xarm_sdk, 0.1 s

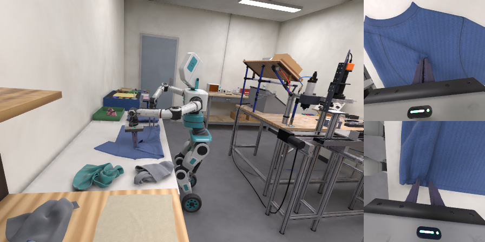R 446 -52 841, 0 0 -100, 99 12 0, 30. L 513 469 849, -9 -1 -100, 99 12 -9, 3. Base. Camera 287 1750 1455, -8 -95 -29, -99 5 9
right.set_servo_cartesian([445.7, -51.6, 841.0, 179.9, -0.1, 96.8])
right.set_gripper_position(198)
left.set_servo_cartesian([513.3, 469.1, 848.9, -175.1, -0.1, 96.9])
left.set_gripper_position(22)
base.move(0.0, 0.0, 0.0)

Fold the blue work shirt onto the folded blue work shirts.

right.set_servo_cartesian([446.7, -51.5, 841.0, 179.9, -0.2, 96.8])
right.set_gripper_position(145)
left.set_servo_cartesian([513.5, 469.1, 848.7, -175.1, -0.1, 97.0])
left.set_gripper_position(5)
